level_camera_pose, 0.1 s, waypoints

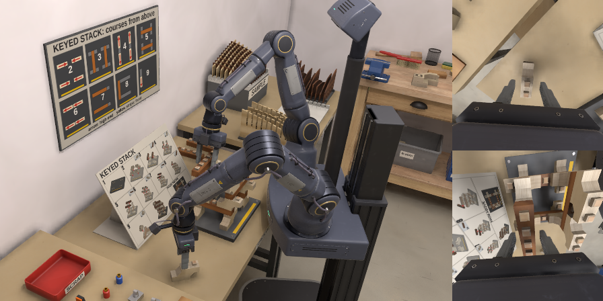R -20 878 1369, -10 97 -22, 90 0 -44, 50. L -74 1022 1032, 0 100 0, -29 0 96, 52. Base. Camera 1105, 3 52 86, 100 -6 0
R495719592490597478590500456050 L482756508500600500471500596052 B500500500

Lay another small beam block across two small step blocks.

R495716593490597478590500456050 B500500501
